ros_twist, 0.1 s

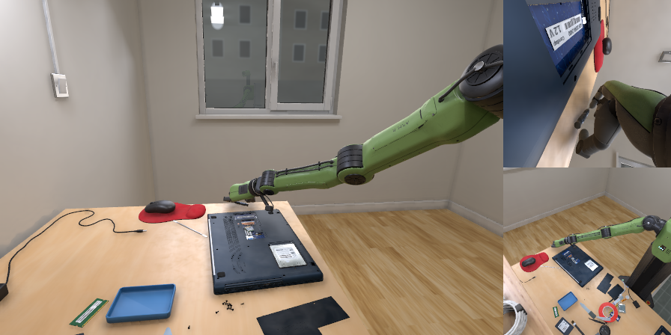R 470 -751 758, -7 -79 -61, 100 -9 1, 30, tips 16 15 108, 16 77 108, 6 44 75, -10 40 66. Camera 543 244 1181, -11 -96 -27, -99 12 1

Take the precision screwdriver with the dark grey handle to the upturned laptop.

twist: {linear: {x: 0.000, y: 0.003, z: -0.006}, angular: {x: 0.00, y: 0.00, z: 0.00}}
gripper: {position: 0.025}
thumb: {thumb_x: 0.000, thumb_y: 0.000, thumb_z: 0.000}
index: {index_x: 0.000, index_y: 0.000, index_z: 0.000}
middle: {middle_x: 0.000, middle_y: 0.000, middle_z: 0.000}
ring: {ring_x: 0.000, ring_y: 0.000, ring_z: 0.000}
